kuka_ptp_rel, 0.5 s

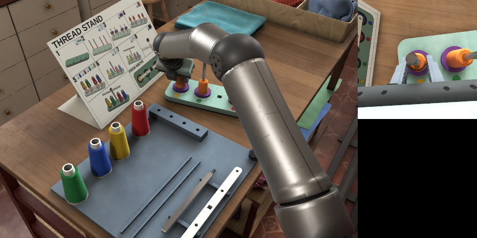R joints 31 57 3 63 -38 43 -110, 651 -442 69, 13 -51 -85, -97 -25 1, 33. Torso joints 480. Base. Camera 103 335 762, 42 -60 -68, -81 -59 1

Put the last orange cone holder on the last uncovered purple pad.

PTP_REL {A1 -0.11, A2 0.22, A3 -0.22, A4 0.32, A5 -0.18, A6 -0.50, A7 0.40}
GRIP(0.0)
